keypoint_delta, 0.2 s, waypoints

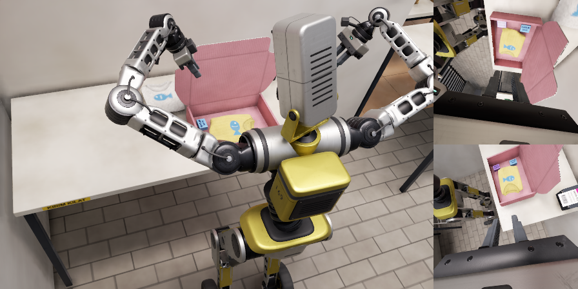R 493 825 1092, -51 85 -13, -24 1 97, 26. L 9 825 995, 51 85 11, -21 0 98, 26. Base. Camera 1196, 7 77 64, 100 -9 0

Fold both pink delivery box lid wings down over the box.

R486512537491493497490493496 L468510514506494506508495506 B500500500
